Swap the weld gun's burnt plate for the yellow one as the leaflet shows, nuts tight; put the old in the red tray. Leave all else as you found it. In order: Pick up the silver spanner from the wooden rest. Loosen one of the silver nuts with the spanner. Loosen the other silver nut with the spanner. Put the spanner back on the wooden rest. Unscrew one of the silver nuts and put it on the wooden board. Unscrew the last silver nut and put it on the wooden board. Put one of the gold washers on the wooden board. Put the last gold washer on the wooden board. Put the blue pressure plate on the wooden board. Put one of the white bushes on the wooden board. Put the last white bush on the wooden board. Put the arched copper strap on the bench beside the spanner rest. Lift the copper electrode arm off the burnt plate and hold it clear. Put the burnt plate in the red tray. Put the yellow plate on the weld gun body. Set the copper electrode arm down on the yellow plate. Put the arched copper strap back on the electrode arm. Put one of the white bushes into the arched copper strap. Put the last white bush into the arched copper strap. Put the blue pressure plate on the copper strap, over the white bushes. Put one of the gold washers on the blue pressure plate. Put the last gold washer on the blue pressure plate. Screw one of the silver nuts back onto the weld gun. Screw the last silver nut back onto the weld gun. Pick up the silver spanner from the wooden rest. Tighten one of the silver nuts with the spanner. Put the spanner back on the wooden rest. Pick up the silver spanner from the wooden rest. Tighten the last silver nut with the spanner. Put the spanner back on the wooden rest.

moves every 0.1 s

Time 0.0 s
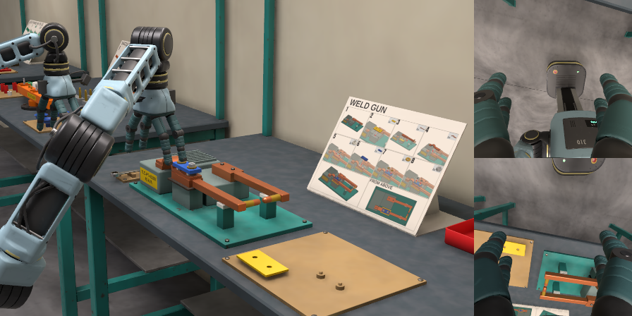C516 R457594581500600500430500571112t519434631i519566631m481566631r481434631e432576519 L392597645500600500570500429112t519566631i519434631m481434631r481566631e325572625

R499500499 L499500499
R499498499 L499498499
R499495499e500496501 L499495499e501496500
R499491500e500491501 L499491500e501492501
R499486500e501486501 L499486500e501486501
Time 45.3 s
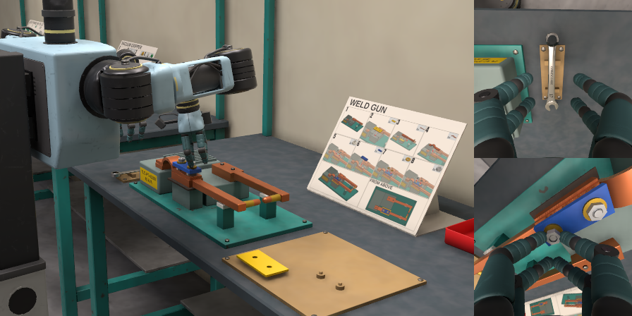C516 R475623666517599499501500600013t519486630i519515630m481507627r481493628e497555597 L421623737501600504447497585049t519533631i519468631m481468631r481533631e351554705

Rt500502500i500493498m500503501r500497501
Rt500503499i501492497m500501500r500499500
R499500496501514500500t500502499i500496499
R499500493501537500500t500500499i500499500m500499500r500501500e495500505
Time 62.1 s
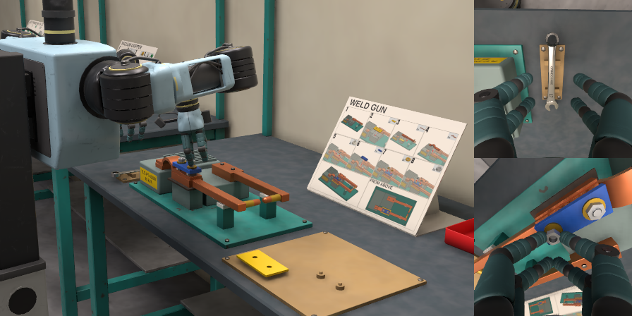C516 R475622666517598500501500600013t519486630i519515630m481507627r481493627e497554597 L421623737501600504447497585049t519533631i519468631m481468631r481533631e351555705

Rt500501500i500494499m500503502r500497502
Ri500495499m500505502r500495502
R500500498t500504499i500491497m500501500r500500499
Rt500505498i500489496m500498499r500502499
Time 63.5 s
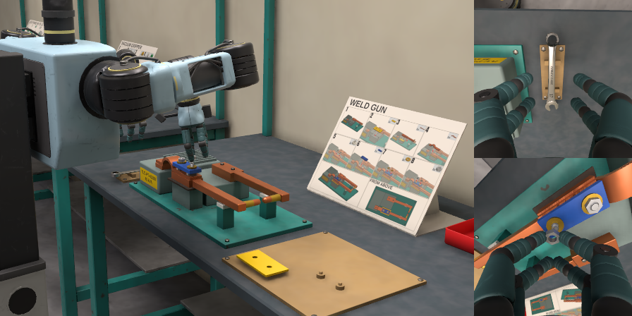C516 R476618664517598500502499600013t519485631i519514631m481507628r481493628e498552596 L421623737501600504447497585049t519533631i519468631m481468631r481533631e351555705

R526485457500516500500m500498499r500502499
R535490442500529500500t500508497i501487495m500496498r500504498
R540495433499540501500t500510496i501484494m500493497r500507497
R543498430499546501500t500511495i501482492m500491495r500509495
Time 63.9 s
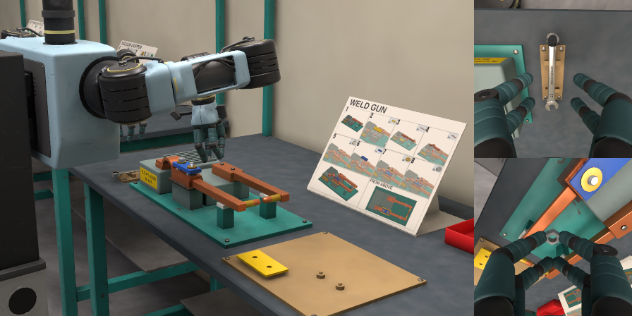C516 R487615646516599496533499594012t519486631i519514631m481506628r481494628e508549582 L421623737501600504447497585049t519533631i519468631m481468631r481533631e351555705

R543500429499548501500t500513495i501480491m500489495r500511495
R543500428498549500500t500514494i501478489m500487493r500512493
R543500428498549500500i501477488r500513493
R543500428498549500500m500487493e510500429
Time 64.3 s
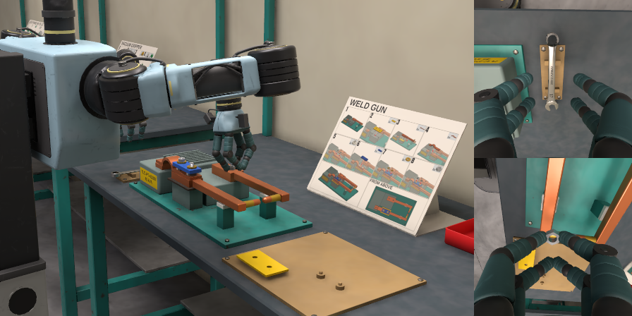C516 R501615623511599488578499563011t519486630i519514630m481506628r481495627e516549560 L421623737501600504447497585049t519533631i519468631m481468631r481533631e351555705

R543500428499549500500e503500430
R543500427499549500500
R543501427499549500500
R543500427499549501500
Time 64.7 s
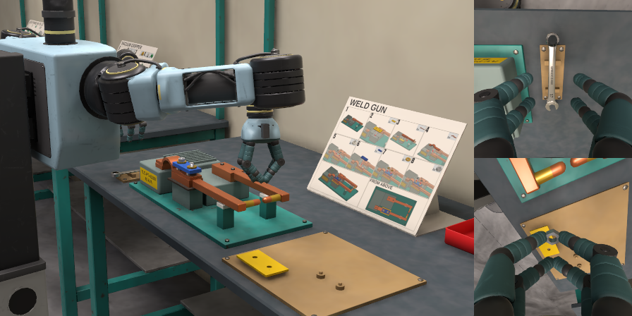C516 R514615602503599484598500519011t519486630i519513630m481506628r481495627e516550535 L421623737501600504447497585049t519533631i519468631m481468631r481533631e351555705

R543501428499550501500
R543500427498549500500
R543501427498549500500
R543500427498549500500
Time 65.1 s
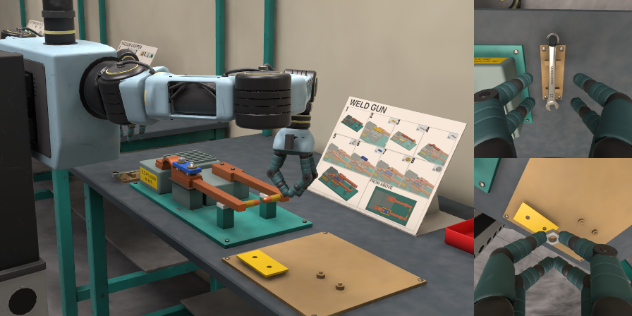C516 R530615576492599485591501458011t519486630i519513630m481506628r481495627e509554514 L421623736501600504447497585049t519533631i519468631m481468631r481533631e351555705

R543502427499549500500
R542504427499549500500
R537517435499543500500
R529537448498534499500
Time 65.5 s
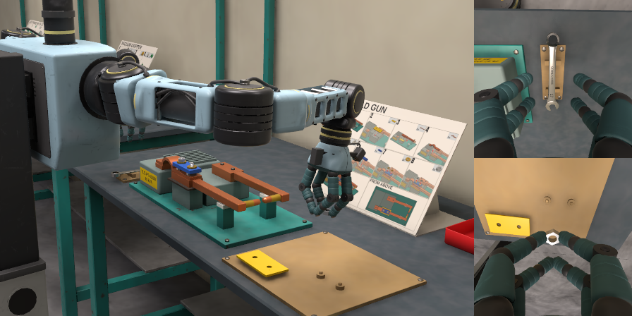C516 R543618554485598492557502418011t519486630i519513630m481506628r481495627e500557503 L421623736501600504447497585049t519533631i519468631m481468631r481533631e351555705

R519553465498523499500
R510560481
R504556492
R501545497e508503508
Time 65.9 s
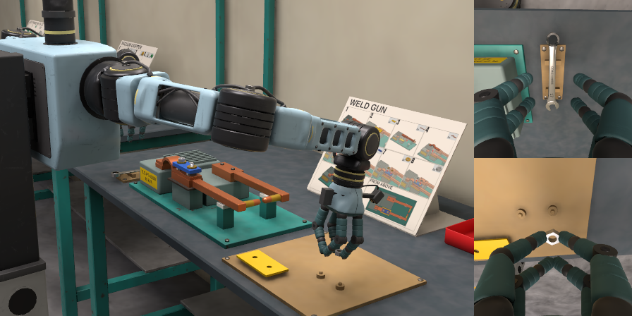C516 R546637548483598492544500410011t519486630i519513630m481506628r481495627e500560503 L422623736501600504447497585049t519533631i519468631m481468631r481533631e351555705

R499531498e506501506
Re503499503
hold
Rt500512495i501480491m500490495r500510495
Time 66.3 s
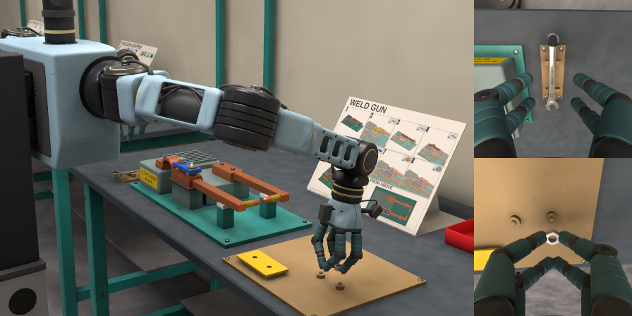C516 R546642547484598492544500410011t519486630i519513630m481506628r481495627e502560504 L422623736501600504447497585049t519533631i519468631m481468631r481533631e351555705

Rt500507498i501487495m500497499r500503499
R500500500t500505498i501490496m500499499r500501499
Ri501489496r500501499
Rt500506498i501490496
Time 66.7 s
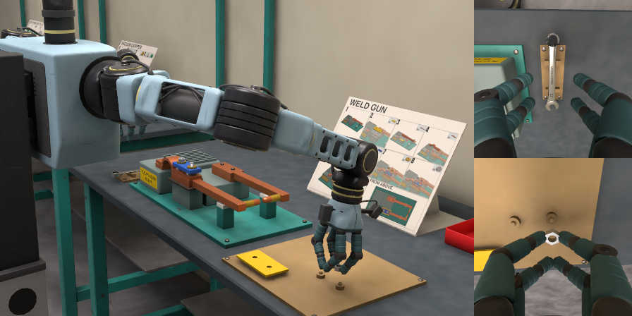C516 R546642547484598492544500410013t519485631i519514631m481507628r481493628e502560504 L422623736501600504447497585049t519533631i519468631m481468631r481533631e351555705

Ri501490496m500498499
hold
R498499500
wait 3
R501508501
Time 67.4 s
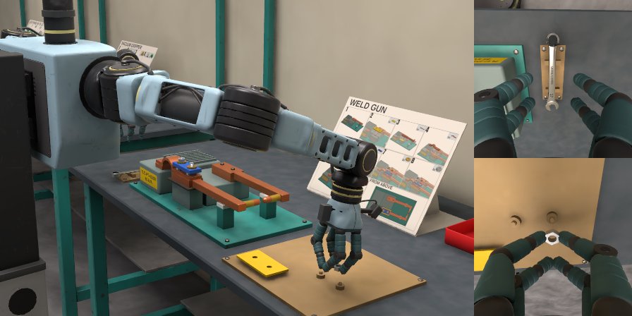C516 R546642548484598492545500410013t519485631i519514631m481507628r481493628e502560504 L422623736501600504447497585049t519533631i519468631m481468631r481533631e351555705

R503515503
R503519503
R502518502t500508497i501489495m500497499r500503499
R500515500t500509497i501486495m500495498r500505498
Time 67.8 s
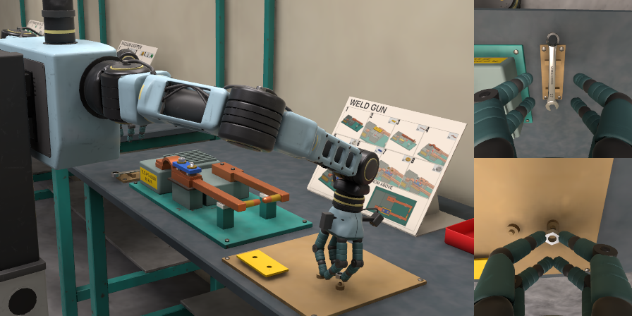C516 R547648549484598492545500410012t519485631i519514630m481507628r481493628e504561507 L422623736501600504447497585049t519533631i519468631m481468631r481533631e351555705

R500512499t500508497i501489495
R499507499t500502499i500496499m500499499r500501499
Rt500499500i500501500m500502500r500498500
R499501500t500496500i500503500m500504500r500496500
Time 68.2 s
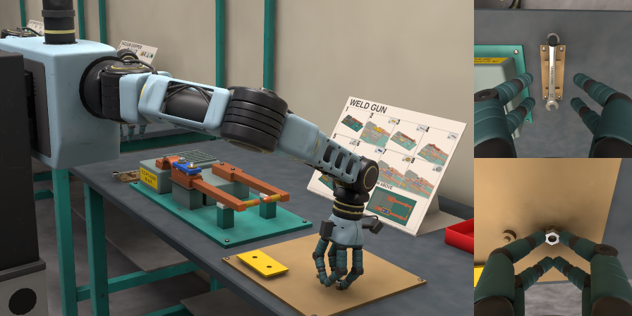C516 R547651548484598492544500410013t519485631i519514631m481507628r481493628e505561508 L421623736501600504447497585049t519533631i519468631m481468631r481533631e351555705

Rt500495500i500505500m500505501r500495501
hold
Rt500498500m500506501r500494501
Ri500502500m500507502r500493502
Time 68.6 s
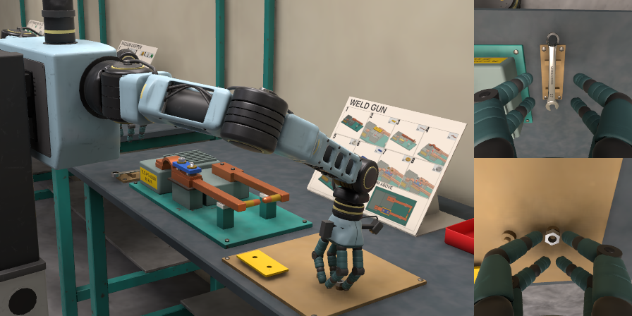C516 R547651549484598492545500410023t519480631i519519631m481512629r481488628e505561508 L422623736501600504447497585049t519533631i519468631m481468631r481533631e351555705

R499498499m500507502r500493502
R499490499m500505502r500494502
R499478500i500499500m500502501r500497501
R499461500t500504499i500494498m500495499r500505499
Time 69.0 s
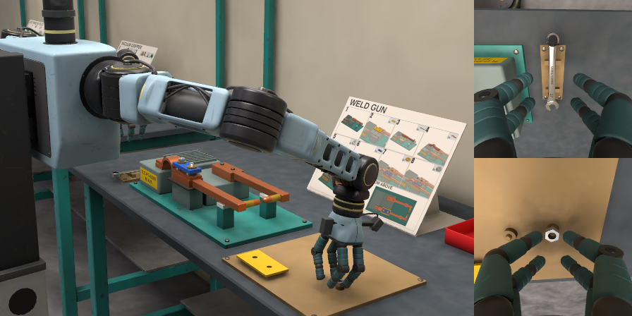C516 R547649549484598492545500410024t519480631i519520631m481518631r481481630e504561507 L422623736501600504447497585049t519533631i519468631m481468631r481533631e351555705

R499446501500501500500t500499500i500499500m500500501r500499500
R495435506500504500500t500505499i500492498m500492498r500507498
R490430514500509500500t500500501i500502501m500503501r500498501
R482435527500518501500r500498501
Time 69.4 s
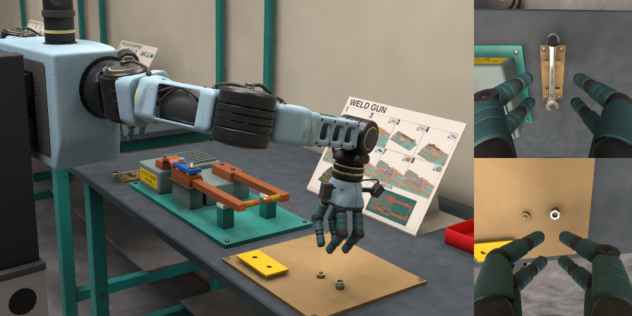C516 R546629550485599493541500409016t519483630i519515630m481514630r481485630e500559503 L421623736501600504447497585049t519533631i519468631m481468631r481533631e351555705

R474444540500526501500
R467460552500533501500
R461475560500538501500m500501500
R458488564500541502500e514491520
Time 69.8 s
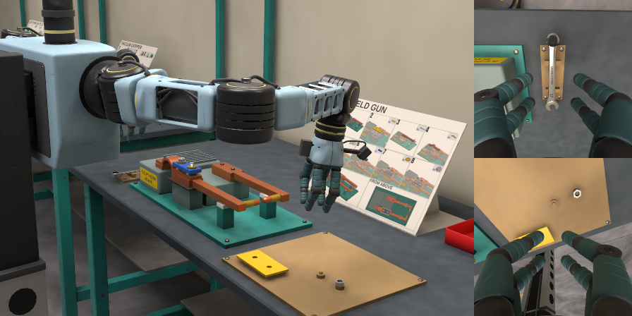C516 R537614566484599499509500400021t519481631i519518631m481519631r481482631e502557504 L422623736501600504447497585049t519533631i519468631m481468631r481533631e351555705

R456495566500542502500e517491524
R456498567501543502500e518490527
R456499567501543501500e519490532
R456499568501543501500e520489537
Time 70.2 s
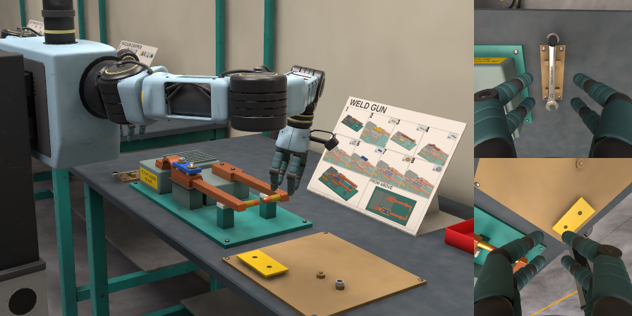C516 R524613588484599506461500408021t519481631i519519631m481519631r481482631e507554512 L422623736501600504447497585049t519533631i519468631m481468631r481533631e351555705

R455499568501543501500e520488543
R455499568501543501500
R455499567502543500500
R455499567502543500500
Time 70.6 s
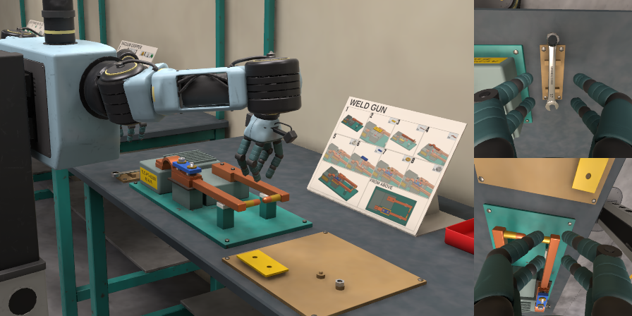C516 R510613611489599512423500437021t519481631i519519631m481519631r481482631e514550528 L421623736501600504447497585049t519533631i519468631m481468631r481533631e351555705

R455499567502543501500
R455500568502543501500e504486574
R455500568501543501500e497486579
R455500568501543501500e489487582
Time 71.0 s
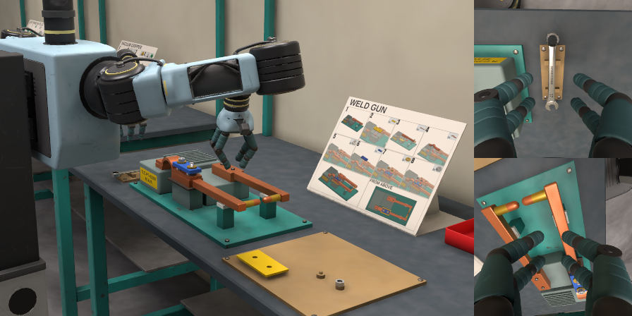C516 R496613633497599516402500480021t519481631i519519631m481519631r481482631e516545551 L421623737501600504447497585049t519533631i519468631m481468631r481533631e351555705

R455499568501543500500
R455499568502543500500
R455499567502543500500
R456500566502542500500
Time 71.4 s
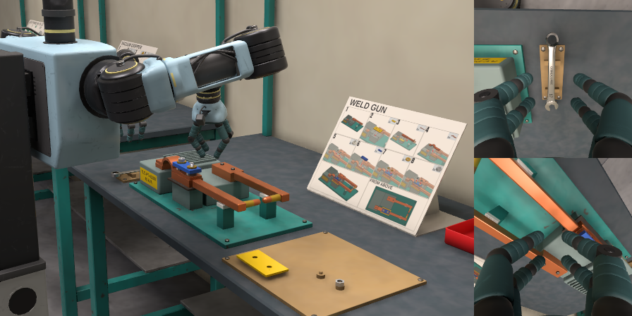C516 R483613656505599515404500529021t519481631i519519631m481519631r481482631e509542578 L421623737501600504447497585049t519533631i519468631m481468631r481533631e351555705

R458501563502539500500
R464504553502531500500
R470507542502522500500
R478511530502512500500
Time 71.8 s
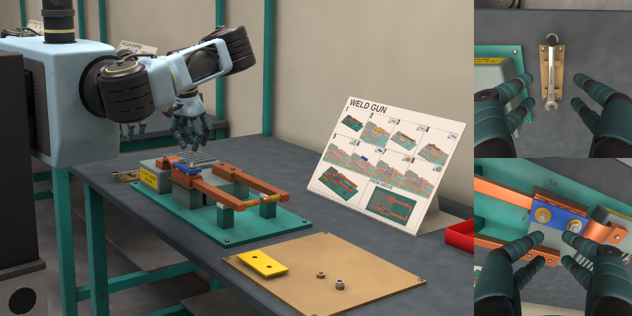C516 R471614675511599512422501562021t519481631i519519631m481519631r481482631e494545598 L421623737501600504447497585049t519533631i519468631m481468631r481533631e351555705

R484512522502506500500
R490509513
R495505506
hold
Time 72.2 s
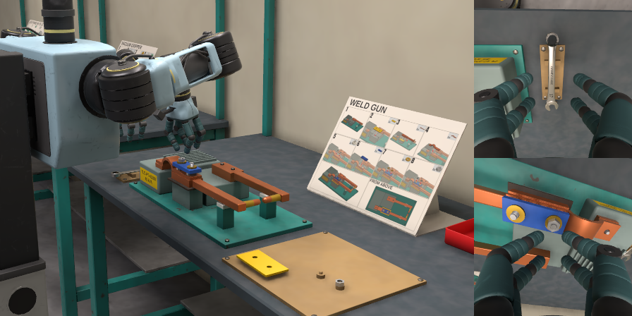C516 R467617681511599513425500566021t519481631i519519631m481519631r481482631e488548604 L421623737501600504447497585049t519533631i519468631m481468631r481533631e351555705

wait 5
R500499498
hold
hold
R500507497
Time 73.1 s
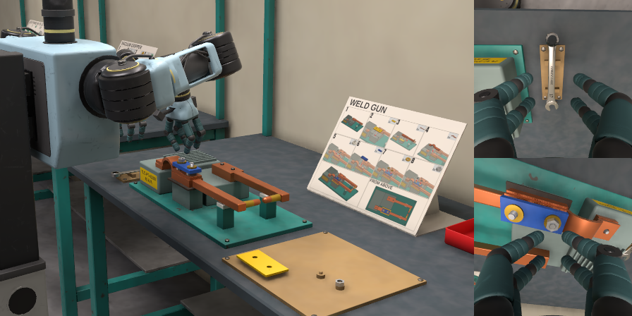C516 R467617681511598513425500566021t519481631i519519631m481519631r481482631e488548604 L421623737501600504447497585049t519533631i519468631m481468631r481533631e351555705

R499514496
R499517496500499500500
R499515497t500504500i500496500m500496500r500504500
R499510498t500504499i500495499m500495499r500505499
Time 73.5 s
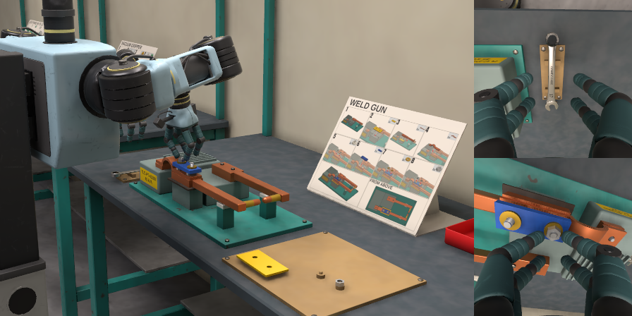C516 R467623681511599513425500566018t519483631i519517631m481517631r481483631e488550604 L421623737501600504447497585049t519533631i519468631m481468631r481533631e351555705

Rt500503500i500496500m500496500r500503500
Rt500502499i500496499m500496499r500503499
R500500498t500505498i500492497m500493497r500507497
Rt500507497i500489496m500491496r500509496
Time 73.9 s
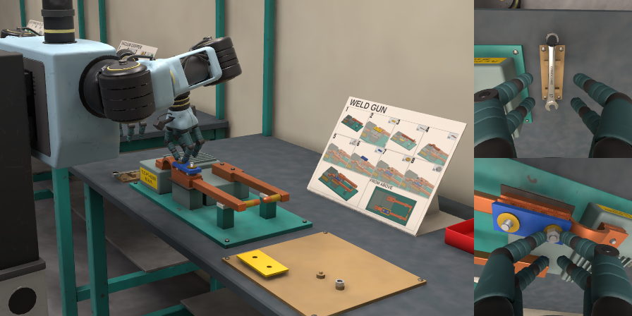C516 R467623681511598513425500566014t519485630i519516631m481511629r481488629e488551604 L421623737501600504447497585049t519533631i519468631m481468631r481533631e351555705

R500500498500496500500
R497500500500475500500t500507498i500489496m500494498r500506498
R494499501500452500500i500488496
R491499501500433500500
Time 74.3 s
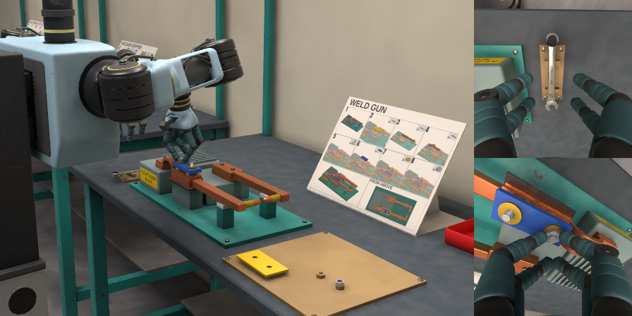C516 R465623682506599516408500539013t519486630i519515631m481507628r481493627e489551603 L421623737501600504447497585049t519533631i519468631m481468631r481533631e351555705

R490500499500425500500
R489500497501423500500i500489496
R490500495501422500500t500506498i500491497m500499500r500501500
R491499493501422500500t500505498i500492497m500501500r500499500
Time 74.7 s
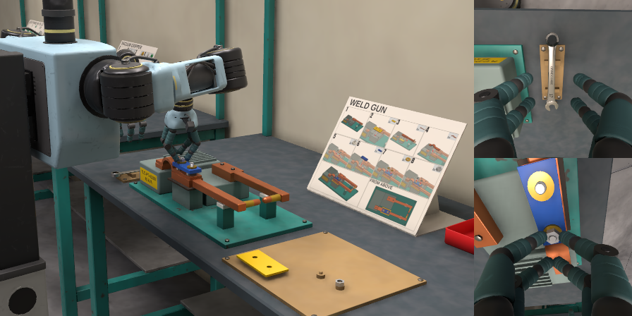C516 R462623681492599515411500454013t519486631i519515631m481507628r481493628e492555602 L421623737501600504447497585049t519533631i519468631m481468631r481533631e351555705

R492500491501422500500i500493498r500499501
R493500490500422500500t500504499i500494498m500502501r500498501
R495500489500422500500t500505498m500501500r500499500
R497500488500422500500t500506498i500492497m500499500r500501500
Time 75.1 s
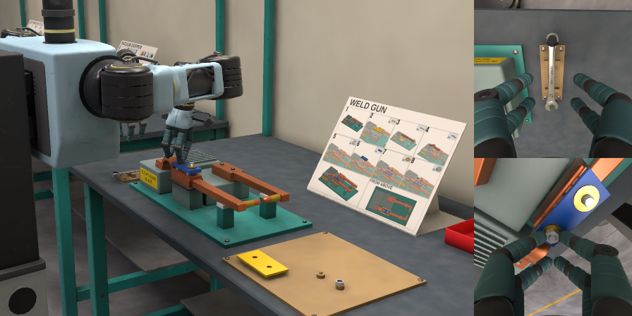C516 R460623679483599503481500402013t519485631i519515631m481508628r481491628e491559603 L421623737501600504447497585049t519533631i519468631m481468631r481533631e351555705

R500500487500422501500
R502500488500422501500t500507498m500498499r500502499
R504500488500422500500i500492497m500498499r500502499
R506500490501422500500
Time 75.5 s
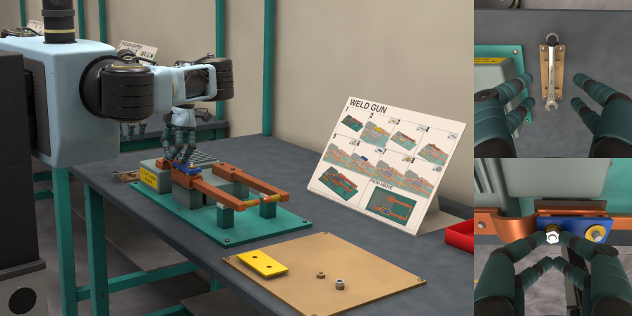C516 R461623675487598489564500423013t519485631i519514630m481507628r481493628e486560606 L421623737501600504447497585049t519533631i519468631m481468631r481533631e351555705

R507500491501422500500t500506498m500499500
R509500493500422500500
R510500495500422500500
R510500498500422499500r500500501
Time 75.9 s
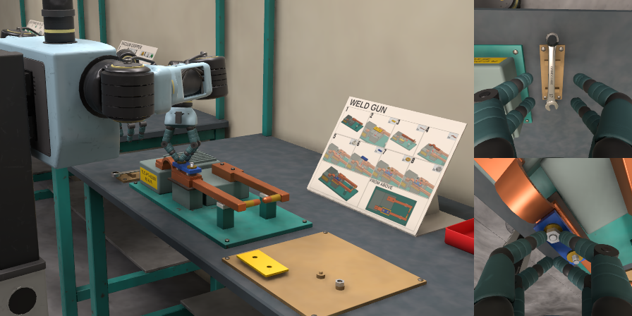C516 R463623674498599483600501491013t519486630i519515630m481507628r481493628e483560608 L421623737501600504447497585049t519533631i519468631m481468631r481533631e351555705

R510500500500422499500i500492497m500500499
R509500502500422499500m500501500
R508500504500422499500t500504499
R506500506500422500500i500492497r500500499
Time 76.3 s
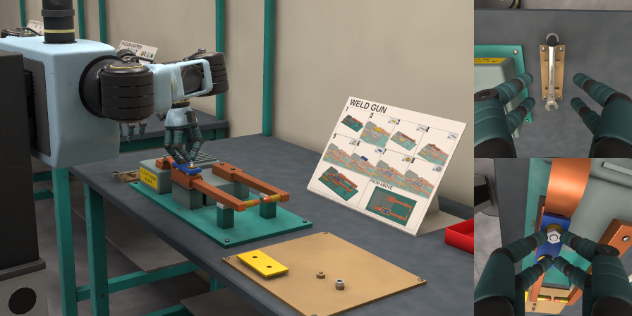C516 R467623675514599490561500579013t519486630i519516631m481508628r481492629e483558608 L421623737501600504447497585049t519533631i519468631m481468631r481533631e351555705

R505500507500426500500
R503500505500447500500i500493498r500499500
R501500502500471499500t499503499
Ri500491497
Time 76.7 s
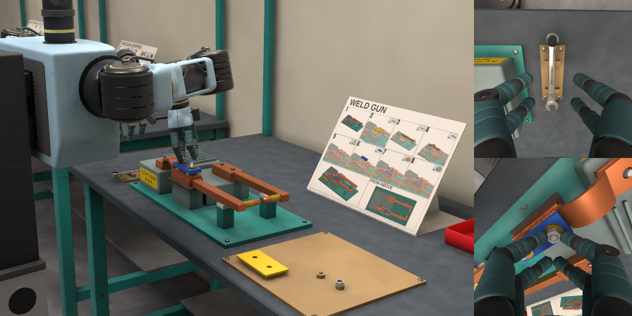C516 R468623677517599498509500600013t519486630i519516631m481508628r481492629e485557607 L421623737501600504447497585049t519533631i519468631m481468631r481533631e351555705

hold
R500500498500499500500
hold
Rt500504499m500499500r500501499
hold
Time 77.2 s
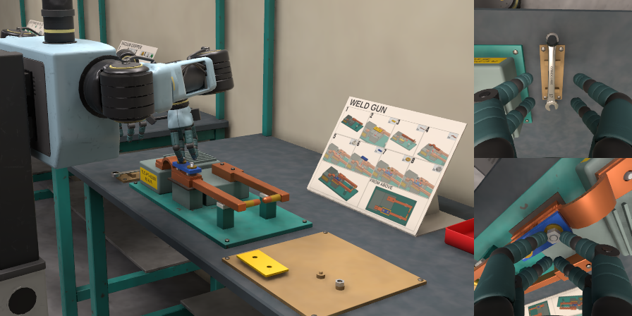C516 R468623677517598499507500600013t518486630i519516630m481508628r481492629e485557607 L421623737501600504447497585049t519533631i519468631m481468631r481533631e351555705

R500500496500514500500t500502500i500495499
R499500493500537500500t500499500i500499500m500501500r500499501
R497500490500559500500t500498500i500502500m500503500r500497501
R495500490500571500500t500497500i500503500m500504500r500496501
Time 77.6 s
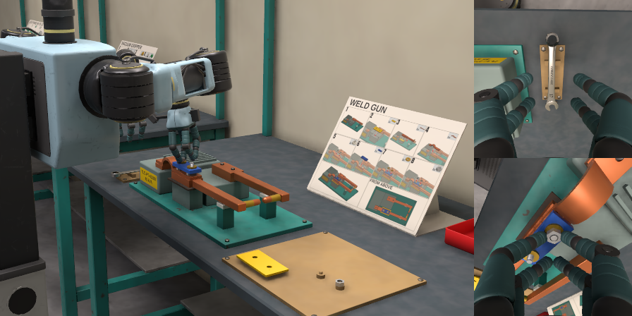C516 R468623676516599493539500592016t518485631i519517631m481508628r481491629e484557608 L421623737501600504447497585049t519533631i519468631m481468631r481533631e351555705

R493499490500576500500
R492499492500577500500
R491499494500578500500
R490500496500578500500t500499500i500499500m500504502r500496501
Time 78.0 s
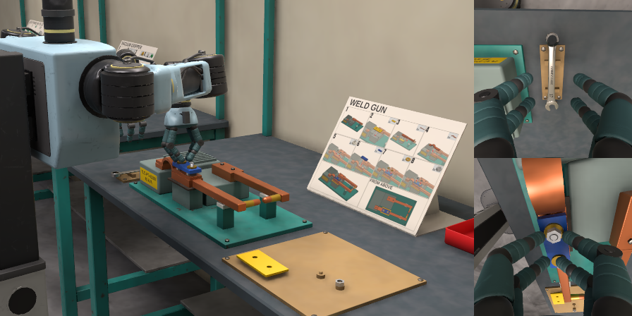C516 R465623673504599484596500529020t518483631i519519631m481511628r481488629e482559608 L421623737501600504447497585049t519533631i519468631m481468631r481533631e351555705

R490499499500578500500m500505502r500494501
R490499501500578500500t500499500m500506502
R491499503499578500500t500499500r500496501
R492500504499578500500m500503501
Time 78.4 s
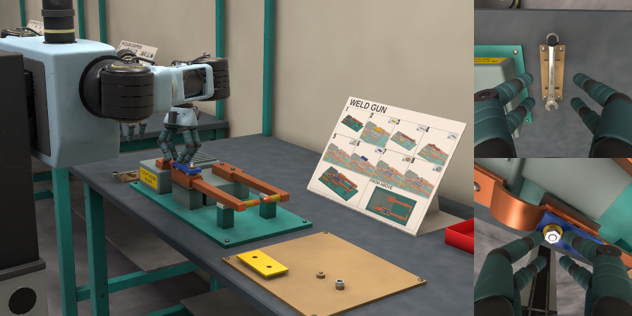C516 R461623674490599486582500443020t518482631i519518631m481517630r481483630e484561607 L421623737501600504447497585049t519533631i519468631m481468631r481533631e351555705

R494499506500578500500i500501500
R495499507500578500500
R497499508500578501500
R500499508500578501500r500499500
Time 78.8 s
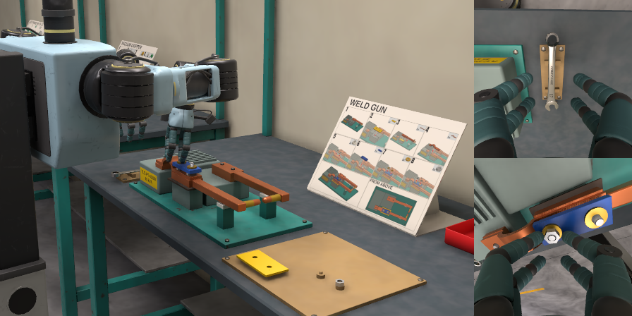C516 R459623677483599499508500400021t518481631i519519631m481518631r481482631e489561604 L421623737501600504447497585049t519533631i519468631m481468631r481533631e351555705

R502499508500578501500e510490493
R505499507500578500500
R507499506500578500500
R508499505500578500500
